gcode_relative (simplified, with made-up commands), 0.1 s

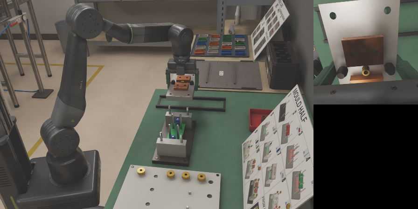R 563 163 112, 0 0 -100, 94 -33 0, 104. Camera 349 -964 742, 7 85 -53, 99 -13 -7

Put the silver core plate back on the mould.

G91 G1 X-6.7 Y-18.5 Z5.5 A0.0 B0.0 C0.0 S93.9
